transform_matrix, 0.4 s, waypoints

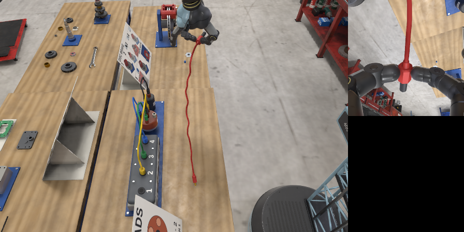R 694 -326 1368, -15 -27 -95, 92 -38 -4, 15, tips 0 -21 158, 30 95 176, 0 17 159, -30 95 176. Camera 721 516 1928, 6 -64 -77, -100 -6 -3
matrix: 0.351 0.924 -0.155 0.694 0.883 -0.381 -0.273 -0.326 -0.311 -0.041 -0.950 1.368; gripper: 0.015; thumb: 0.000 -0.021 0.158; index: 0.030 0.095 0.176; middle: 0.000 0.017 0.159; ring: -0.030 0.095 0.176

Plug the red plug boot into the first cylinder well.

matrix: 0.554 0.790 -0.264 0.690 0.790 -0.598 -0.134 -0.325 -0.264 -0.134 -0.955 1.393; gripper: 0.001; thumb: 0.000 -0.006 0.149; middle: 0.000 -0.005 0.146
